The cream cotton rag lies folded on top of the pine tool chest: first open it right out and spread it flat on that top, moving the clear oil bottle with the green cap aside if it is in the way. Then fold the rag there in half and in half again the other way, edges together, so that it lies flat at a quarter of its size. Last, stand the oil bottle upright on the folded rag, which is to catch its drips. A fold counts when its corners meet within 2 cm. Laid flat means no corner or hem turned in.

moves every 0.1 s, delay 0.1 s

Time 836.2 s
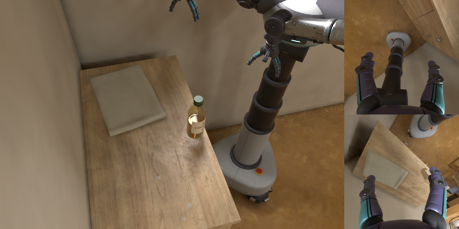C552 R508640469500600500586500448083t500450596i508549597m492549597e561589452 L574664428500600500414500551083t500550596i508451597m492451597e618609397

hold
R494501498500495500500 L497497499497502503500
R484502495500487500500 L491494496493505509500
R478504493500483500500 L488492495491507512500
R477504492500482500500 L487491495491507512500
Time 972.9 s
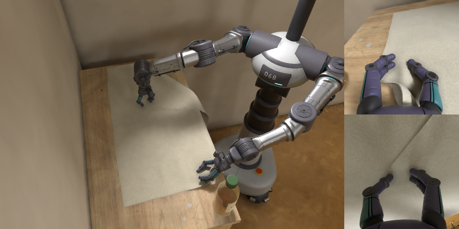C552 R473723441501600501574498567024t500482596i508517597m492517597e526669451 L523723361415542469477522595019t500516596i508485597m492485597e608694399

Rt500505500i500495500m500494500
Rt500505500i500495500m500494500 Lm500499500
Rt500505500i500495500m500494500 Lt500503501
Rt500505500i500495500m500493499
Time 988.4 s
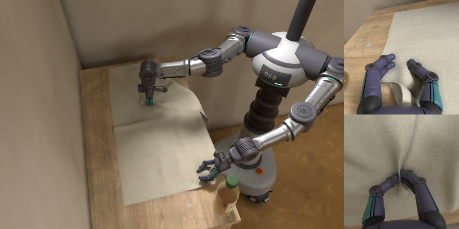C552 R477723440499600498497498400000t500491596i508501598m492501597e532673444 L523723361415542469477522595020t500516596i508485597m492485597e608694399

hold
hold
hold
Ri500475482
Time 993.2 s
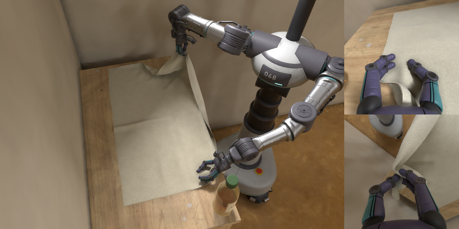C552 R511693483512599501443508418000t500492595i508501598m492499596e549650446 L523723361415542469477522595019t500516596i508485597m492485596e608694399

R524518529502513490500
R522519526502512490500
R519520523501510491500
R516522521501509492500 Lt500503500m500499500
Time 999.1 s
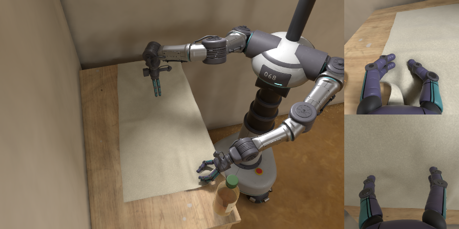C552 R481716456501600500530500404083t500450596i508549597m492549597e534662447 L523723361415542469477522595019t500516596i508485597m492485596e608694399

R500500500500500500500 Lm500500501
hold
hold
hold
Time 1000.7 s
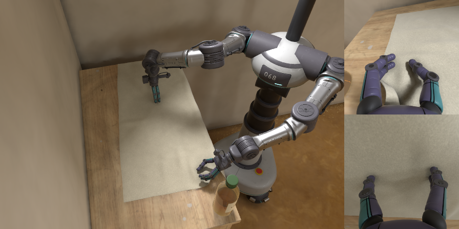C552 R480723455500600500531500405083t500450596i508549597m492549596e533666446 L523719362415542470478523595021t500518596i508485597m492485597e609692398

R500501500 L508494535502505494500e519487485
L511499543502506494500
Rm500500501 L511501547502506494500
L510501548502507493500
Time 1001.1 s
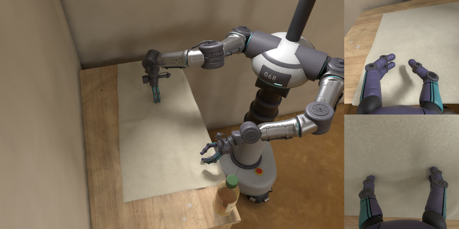C552 R480723455500600500530500405083t500450596i508549597m492549596e533666446 L527717377416550477487522597020t500517596i508485597m492485597e616686392

L510502546502507493500
Rm500499500 L507508532501505495500
L503514516
Rt500501501 L501515506501501499500
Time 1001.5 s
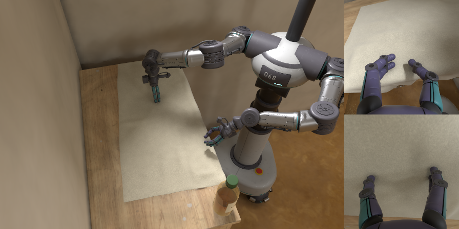C552 R480723455500600500530500405083t500450596i508549597m492550597e533666446 L530719394419557485496521598020t500517596i508485597m492485597e619684391

L500512502
L500506500
Rm500499500
Rt500501500 Lt500501500
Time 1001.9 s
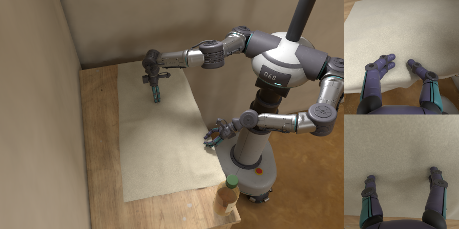C552 R480723455500600500530500405083t500450596i508549597m492550597e533666446 L530723395419557486497520598019t500515596i508485597m492485597e618686391

hold
hold
hold
Lt500501501
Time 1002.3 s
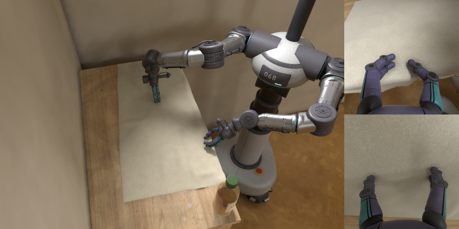C552 R480723456500600500530500405083t500450596i508549597m492549596e533666446 L530723395419557486497520598019t500515596i508485597m492485597e618687391

hold
L500503499t500502501
R494501498 L496503499499500500500
R485501496500501500500 L490503498499501502500
R480501496500502500500m500499501 L485503497499501503500
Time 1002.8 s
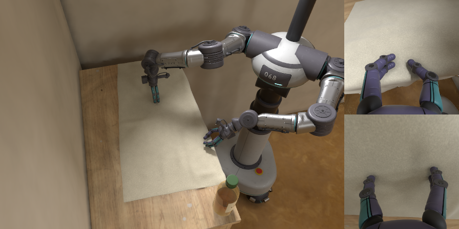C552 R478723455500600500530500405083t500450596i508549597m492549596e532667446 L530723395419556486497520598018t500515596i508485597m492485597e618687391

R478501495500502500500 L483503498499500503500t500503501
R477501495500504502500 L484503498499500503500
R476501495499506505500 L484503498499501503500t500504501
R477501494497507508500 L484503497499501504500
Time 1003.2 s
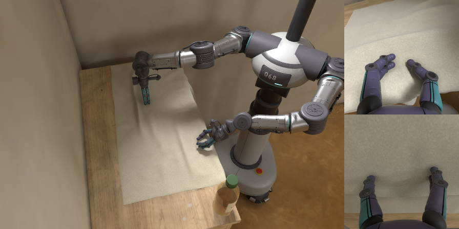C552 R469723453498600500526500403083t500450596i508550596m492550597e525671451 L523723394416552486497521598018t500514595i508485597m492485597e613688394

R478501495497506510500t500501500 L484503497499501504500t500505502
R480500495497505510500 L484503498499501503500
R480501495497503511500i500498501 L483503498499501503500
R479501496497502511500m500501500 L483503498500500503500t500506502
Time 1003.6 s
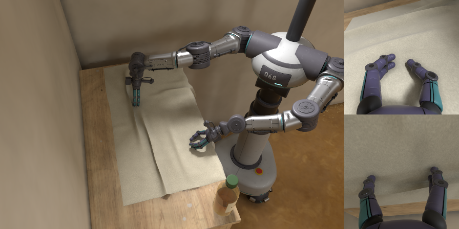C552 R460723450483599496518499402083t500451596i508550596m492549597e522674454 L516723393413547487498522597018t500514596i508485597m492485597e608690398

R480501496497502511500 L484503498500500503500
R480501495497502511500 L484504498499501503500
R480501495497502511500 L484504498499501503500t500506501m500499500e483505521
R482501496498501510500 L485502497498500504500t500507501e485512520
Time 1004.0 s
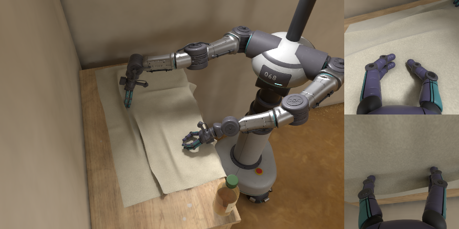C552 R451723449467594492515497401083t500450596i508549597m492550597e520676456 L510723393410542488498522597018t500515596i508485597m492485597e602690404

R485501496498501509500 L486500497498500504500e487516522
R486501497498501508500 L489500498499500503500e487517525
R490501498499501505500t500500501 L494503500e490511520
L499504500500500500500m500501500e495504509
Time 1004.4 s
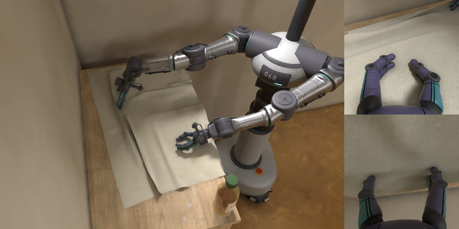C552 R444723447455589490514496401083t500450596i508550597m492550597e519678457 L505723392408537488497523597023t500519596i508485597m492484597e596696414

Lt500501501
hold
R499501500 Lt500501501
Ri500499500 Lt500500501
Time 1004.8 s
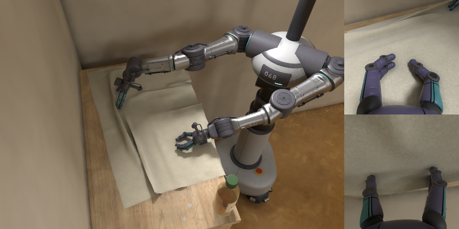C552 R444723447454588491514496401083t500450597i508549597m492550597e518679458 L505723392408537489497523597022t500518596i508485597m492485597e595696416

Rt500500499
hold
Lt500499500
hold
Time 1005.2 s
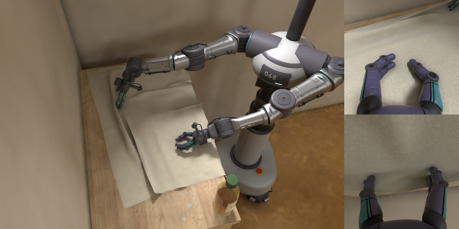C552 R444723447454588491514496401083t500450596i508549597m492550597e518679458 L505723392408537489497523597021t500518597i508485597m492485597e595696416

hold
R502501501500499499500 L504500497499499499500t500499500
R504501502500499498500 L509499497499499497500
R506500502501499497500 L514501497500499496500t500499500e513481475
R507500503501499496500i500499501 L516503497501499496500e514487478
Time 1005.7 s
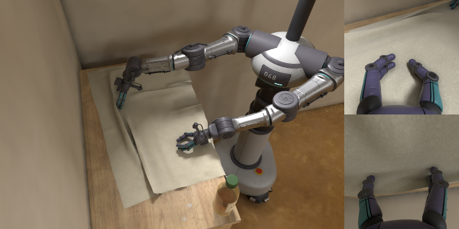C552 R445723447456589490515496401083t500450595i508549596m492550597e519678457 L506723392409539488497523597020t500517597i508485597m492485597e598693410

R507501504501499496500 L516502498502498496500e515494481
R507501504501499497500t500500501 L516501498501498496500
R507501504501499496500 L515501497500498497500t500501500
R507501504501499496500 L515501497500499497500
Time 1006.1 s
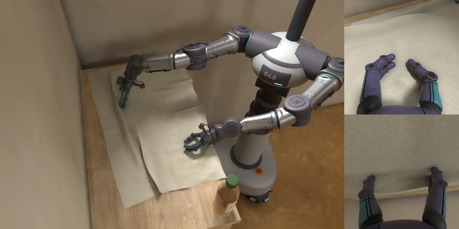C552 R448723449461592491516497401083t500451596i508550597m492550597e520676456 L514723391412545486496522597019t500515596i508485597m492485597e606689400

R506501504501499496500 L516501498501499496500
R507501504501499496500t500499499 L516501497501498496500t500501500
R507501504501499496500 L516501497501498496500
R507501504501499496500 L516501497500499496500
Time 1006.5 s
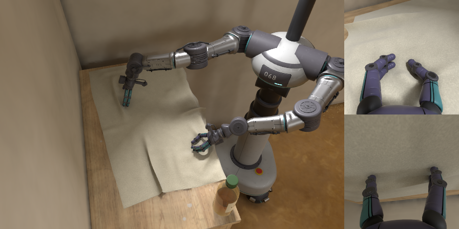C552 R451723451466594492518498402083t500451597i508550597m492550597e520675456 L519723390414548485496522598020t500516596i508485597m492485597e610688396

R507501505501499496500t500498499i500497501 L516501497500499495500
R506501504500499496500 L516501497501498495500t500499499
R505501503500499497500t500497498 L514501497
R503501502i500498500 L507501498500499498500
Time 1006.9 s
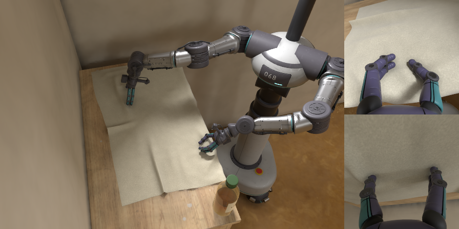C552 R454723452472596492520498402083t500451596i508549597m492550597e521674455 L526723389417553484495521598020t500516596i508485597m492485597e615685393

Rt500497499 L502501499
Lt500499500
hold
hold
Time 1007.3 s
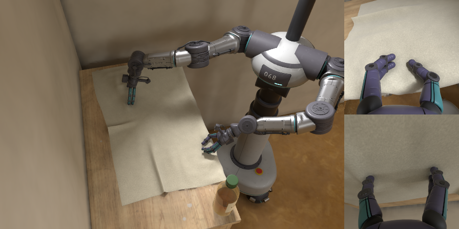C552 R455723453473596492520497402083t500449595i508549596m492550597e521673455 L528723389418555483494521598020t500516595i508485597m492485597e617685392

Ri500498501
Rt500501500
hold
hold
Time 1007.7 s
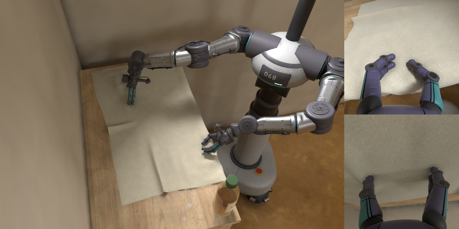C552 R455723453473596492520498402083t500449595i508549596m492550597e521673455 L528723389418555483494521598020t500516596i508485597m492485597e617685392

Rt500501501 Lt500499501
hold
Ri500498502
hold
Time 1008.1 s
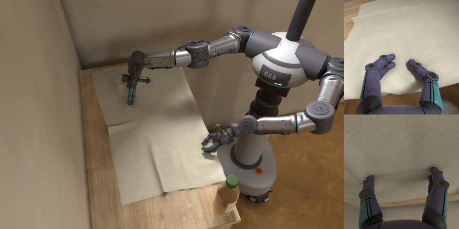C552 R455723453473596492520498402083t500449596i508549596m492550597e521673455 L528723389418555484494521598020t500516596i508485597m492485597e617685392

Rt500501500 Lt500499500
R500501500i500497501
hold
hold
Lt500499499
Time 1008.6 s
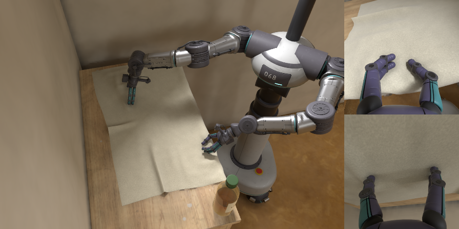C552 R455723453473596492520497402083t500450596i508550597m492550597e521673455 L528723389418555484494521598019t500516597i508485597m492485597e617685392

Ri500496501
R500499499501499498500t500503500i500496500m500497499 L501499500
R500492493502498493500t500506500i500494500m500495499 L506491501
R501486489503498489500m500496499 L510482502
R502485490504498489500t500505500i500496499m500496499 L513477503t500501500
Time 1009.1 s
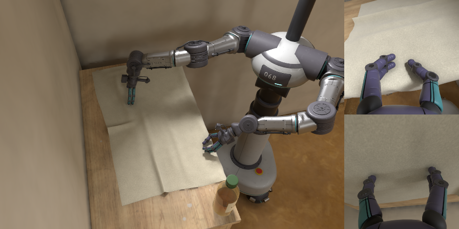C552 R455722451478597493521498402082t500453596i508546597m492546597e520674457 L529721389418555483494521598019t500515596i508485597m492485597e618684391

R502490494503499493500t500504500i500496500m500496500 L514476504
R502496498t500512502i500490502m500490502 L512479504
Rt500499500i500499500m500498500 L507487502
R500499500500500500500t500500501i500498500m500498500
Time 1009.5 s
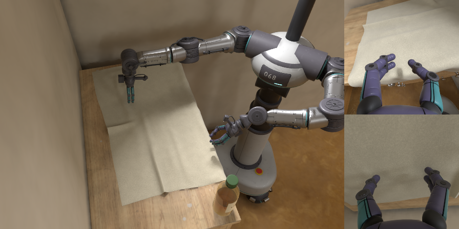C552 R456717449489599497522500403069t500460596i508540597m492540597e514677466 L535711390418555483494521598019t500516596i508485597m492485597e624677389

R500500500t500511500i500490500m500490500
Rt500499499i500502499m500502499
hold
hold
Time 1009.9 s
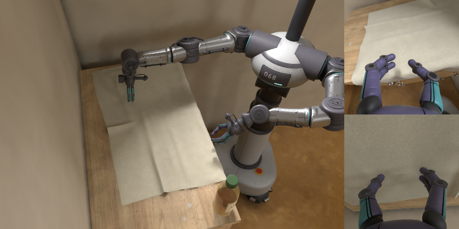C552 R456717448489599497522500403057t500466597i508534598m492534597e514677466 L535710390418555483494521598020t500516596i508485597m492485597e624676389

R505492501m500503500
R510486503500496500500i500501500
R509490502502478501500
R503497501505458501500
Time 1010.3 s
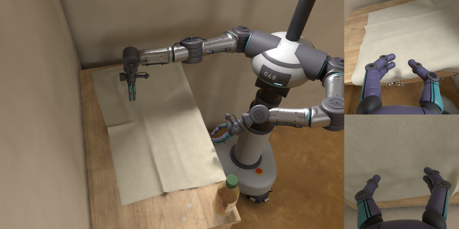C552 R458714449489599497525500403070t500459596i508540597m492540597e517673461 L535710390418555483494521598020t500516596i508485597m492485597e624676389

R500500501506449501500
R500500500506448502500
R501499500506448502500
R501499500506448502500
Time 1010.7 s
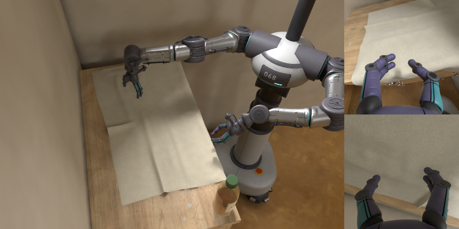C552 R459714449489599497582507443070t500459596i508540597m492540597e518671460 L535710390418555483494521598020t500516596i508485597m492485597e624676389

R500500500505448501500
R500500500506447501500
R500500500506447502500
R500499500505448502500e500495503
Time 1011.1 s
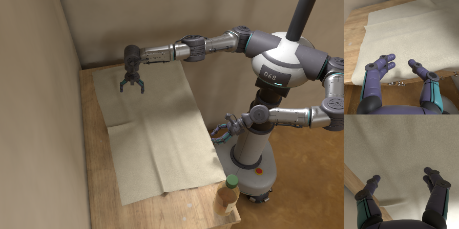C552 R459714449490599497597511520070t500459596i508540597m492540597e518671460 L535710390418555483494521598020t500516596i508485597m492485597e624676389

R500499501506448502500
R500499501506448502500
R500500500506448502500
R500500500505447501500
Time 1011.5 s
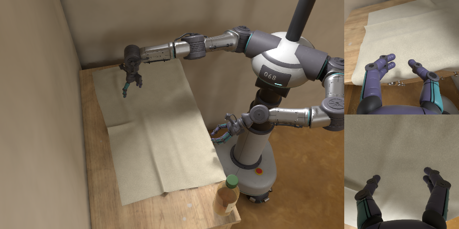C552 R459714449489599497553508584070t500459596i508540597m492540597e518669461 L535710390418555483494521598020t500516596i508485597m492485597e624676389

R500500500505447501500
R500500498505451503500
R499500490502468508500
R497501481498485512500
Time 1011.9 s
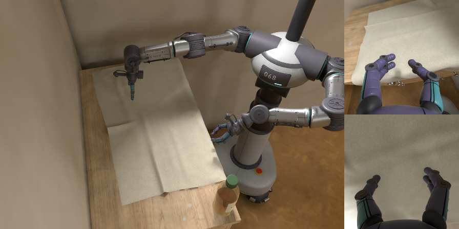C552 R459714449489599497478501597070t500459596i508540597m492540597e518669462 L535710390418555483494521598020t500516596i508485597m492485597e624676389

R496502477495493514500
R495502477495495514500
R496502477495495514500
R496502477495495514500
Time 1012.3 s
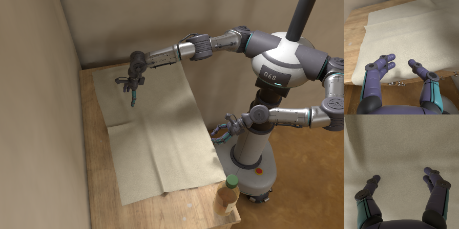C552 R456714439470595489462499592070t500459596i508540597m492540597e523666456 L535710390418555483494521598020t500516596i508485597m492485597e624676389

R496502477495495514500e507497493
R495503477495494514500
R495503476494494514500
R495503477494494514500
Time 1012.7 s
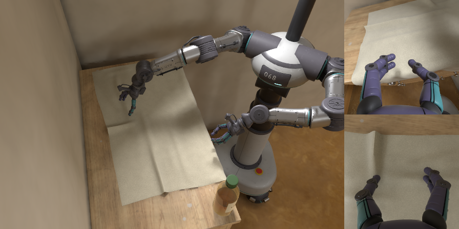C552 R454716429452585478454497589070t500459596i508540597m492540597e527665452 L535710390418555483494521598020t500516596i508485597m492485597e624676389

R495502477495494514500
R496502479495495513500
R498501487497497508500
hold
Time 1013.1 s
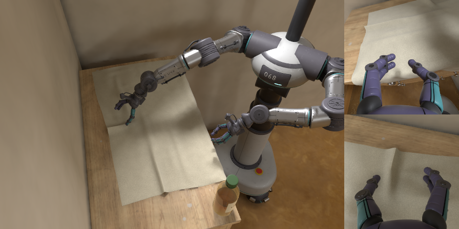C552 R452717418438571467448494585070t500459596i508540597m492540597e527667450 L535710390418555483494521598020t500516596i508485597m492485597e624676389

hold
hold
R498508500499501501500
R496516500499501502500
